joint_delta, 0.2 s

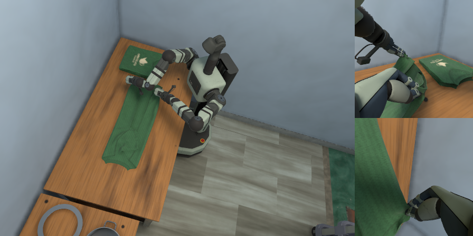R joints 130 -15 21 81 73 -32 -15, 517 -227 183, -45 -56 -69, 86 -49 -16, 0, tips 12 33 105, 18 44 106, 3 43 107, -11 39 102. L joints 113 32 67 126 16 3 -17, 352 -86 179, -44 -55 -71, -78 62 1, 0, tips 11 -36 104, 18 -40 105, 4 -36 103, -11 -39 103. Torso joints 684. Base. Camera 890 818 1693, -32 -37 -87, -90 41 16

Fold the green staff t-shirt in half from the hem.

R499499499497500498498500t508543471i497473484m502483490r500501500 L499497500500500503501500t509462474i496525484m501508494r500500500 B500500500
